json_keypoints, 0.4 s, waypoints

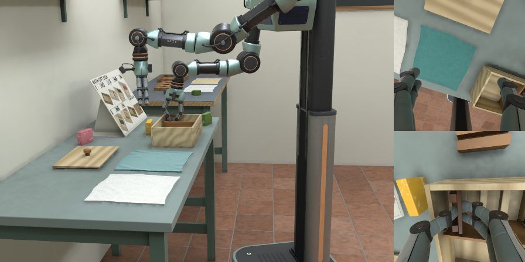R 477 -268 75, 19 -6 -98, -94 29 -19, 2, tips 0 -9 145, 12 10 146, -12 10 146. L 619 52 232, 0 0 -100, 0 -100 0, 126, tips 0 75 145, 12 -74 147, -12 -74 147. Base. Camera 698 1939 563, -15 -96 -24, -99 16 -2
{"right": {"points": [455.0, -260.9, 192.5, 487.6, -270.8, 76.9, 467.0, -264.5, 72.7], "thumb": [0.0, -9.3, 144.9], "index": [11.5, 9.9, 145.8], "middle": [-11.5, 9.6, 146.1]}, "left": {"points": [619.4, 51.4, 352.0, 619.2, -21.4, 231.9, 619.1, 124.7, 232.1], "thumb": [0.0, 75.2, 145.4], "index": [11.5, -74.1, 146.5], "middle": [-11.5, -74.1, 146.5]}, "base": [0.0, 0.0, 0.000]}

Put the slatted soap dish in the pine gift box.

{"right": {"points": [456.9, -261.2, 188.5, 488.6, -270.8, 72.7, 469.9, -265.1, 68.8], "thumb": [0.0, 1.6, 139.8], "index": [11.5, 1.2, 142.3], "middle": [-11.5, 0.7, 142.7]}, "left": {"points": [619.3, 51.8, 352.2, 619.2, -21.1, 232.1, 619.1, 125.0, 232.2]}, "base": [0.2, 0.1, 0.000]}
